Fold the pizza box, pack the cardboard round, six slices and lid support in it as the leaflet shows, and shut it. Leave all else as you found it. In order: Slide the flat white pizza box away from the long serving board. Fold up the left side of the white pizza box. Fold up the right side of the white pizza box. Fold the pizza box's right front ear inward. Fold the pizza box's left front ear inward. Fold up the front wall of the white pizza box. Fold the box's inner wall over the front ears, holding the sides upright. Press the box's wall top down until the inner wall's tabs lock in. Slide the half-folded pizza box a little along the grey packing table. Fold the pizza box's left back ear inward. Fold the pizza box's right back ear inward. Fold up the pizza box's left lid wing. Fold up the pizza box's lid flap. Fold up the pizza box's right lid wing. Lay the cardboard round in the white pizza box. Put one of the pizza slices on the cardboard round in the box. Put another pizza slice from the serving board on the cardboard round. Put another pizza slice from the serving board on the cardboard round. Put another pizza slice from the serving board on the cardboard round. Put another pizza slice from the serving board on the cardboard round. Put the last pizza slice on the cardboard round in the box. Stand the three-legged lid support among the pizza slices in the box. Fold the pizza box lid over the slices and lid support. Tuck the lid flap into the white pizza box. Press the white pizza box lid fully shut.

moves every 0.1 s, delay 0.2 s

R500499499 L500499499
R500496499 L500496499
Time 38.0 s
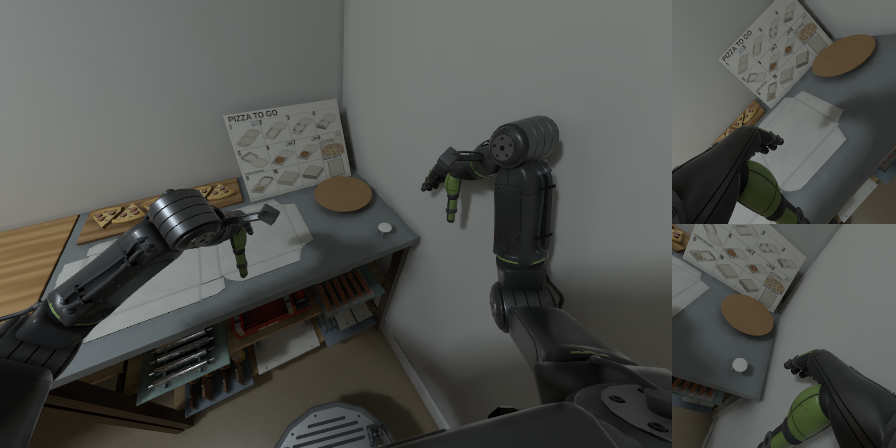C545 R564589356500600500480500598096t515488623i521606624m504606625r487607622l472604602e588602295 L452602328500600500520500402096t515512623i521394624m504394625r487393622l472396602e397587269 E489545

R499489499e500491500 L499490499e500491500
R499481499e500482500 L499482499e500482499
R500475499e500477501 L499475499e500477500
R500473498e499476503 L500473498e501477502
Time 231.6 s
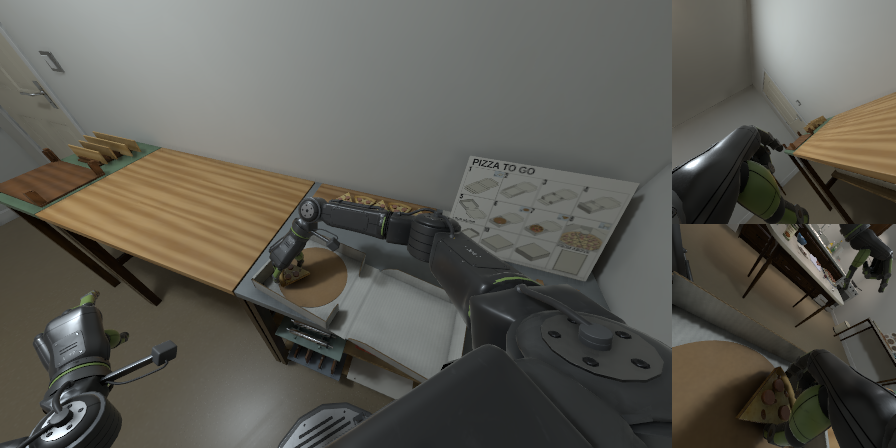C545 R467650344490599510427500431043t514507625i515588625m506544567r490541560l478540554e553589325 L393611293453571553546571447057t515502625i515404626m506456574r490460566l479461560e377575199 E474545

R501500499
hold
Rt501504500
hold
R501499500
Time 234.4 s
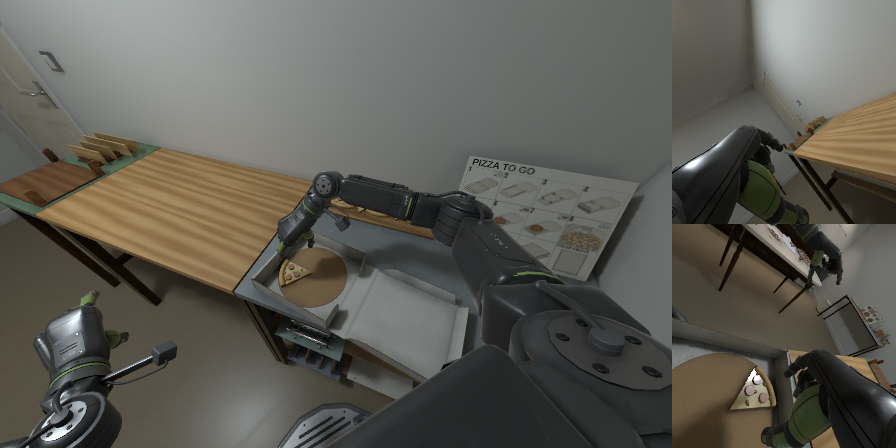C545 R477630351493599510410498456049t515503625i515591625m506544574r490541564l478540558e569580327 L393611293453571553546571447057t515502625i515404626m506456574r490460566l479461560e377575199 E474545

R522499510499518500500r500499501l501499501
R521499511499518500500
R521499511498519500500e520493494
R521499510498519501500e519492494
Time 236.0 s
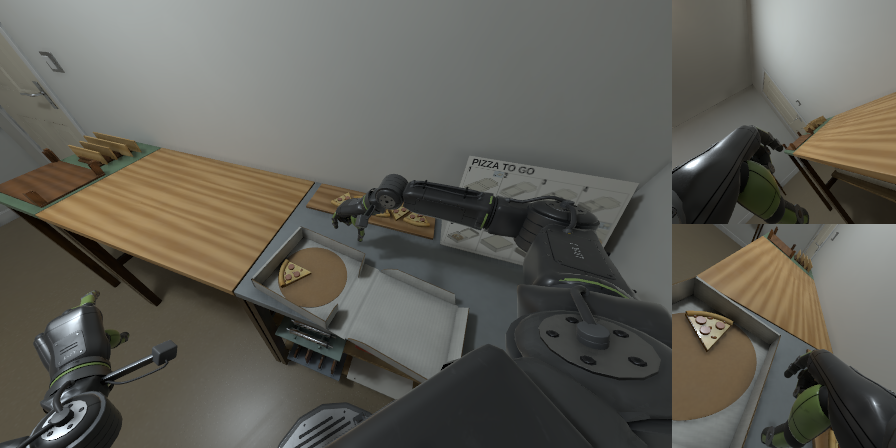C545 R514630370500600502422498563049t515503625i515591625m506544574r490540566l479539559e598572315 L393611293453571553546571447057t515502625i515404626m506456574r490460566l479461560e377575199 E474545

R522499510499519500500
R522499510499519500500
R520499511499518500500
R520500511500518500500
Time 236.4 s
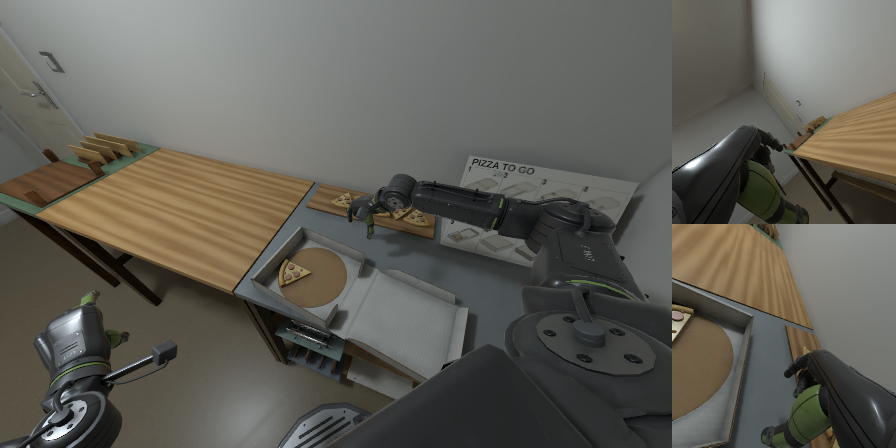C545 R523630375500600500444500583049t515503625i515591625m506544574r490540566l479539559e601571313 L393611293453571553546571447057t515502625i515404626m506456574r490460566l479461560e376575199 E474545

R521500510500519499500
R521499510500519499500
R521498510500518500500e500497501
R521498510501518500500
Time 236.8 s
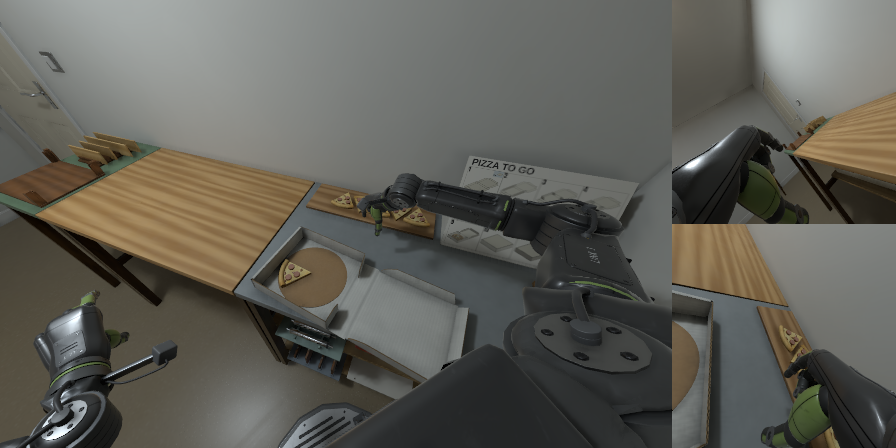C545 R532631380500600500469500595049t515503625i515591625m506544574r490540566l479539559e602572312 L393611293453571553546571447057t515502625i515404626m506456574r490460566l479461560e376575199 E474545

R521498510501518500500
R522499510500518500500
R522499510500519499500
R520499509500519499500
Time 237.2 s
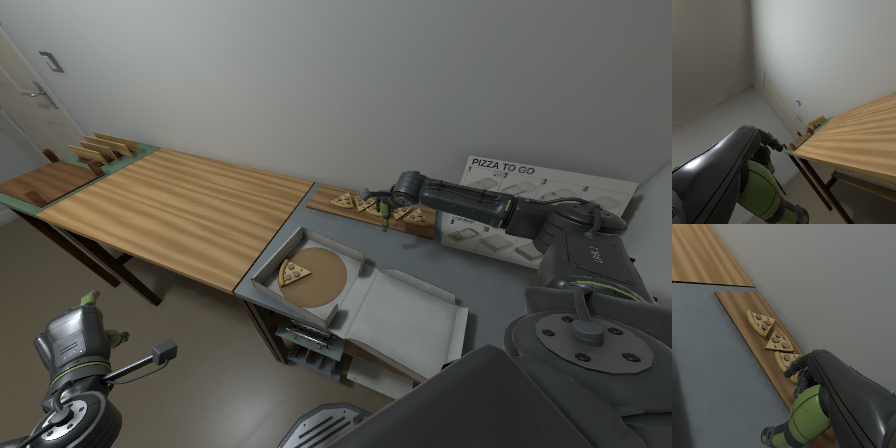C545 R542631385500600500497500600049t515503625i515591625m506544574r490540566l479539559e602571312 L393611293453571553546571447057t515502625i515404626m506456574r490460566l479461560e376575199 E474545

R520499509500518500500
R520499510500518500500
R520499510500518500500
R520499510500518499500
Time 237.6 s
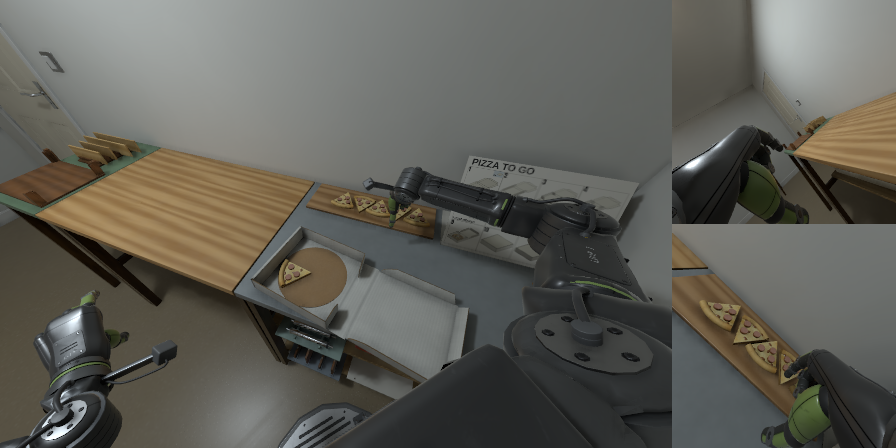C545 R551631390500600500525500597049t515503625i515591625m506544574r490540566l479539559e600572313 L393611293453571553546571447057t515502625i515404626m506456574r490460566l479461560e376575199 E474545

R521499510500519499500
R521498510500519500500
R522498510501518500500
R522499509501518500500e491500507
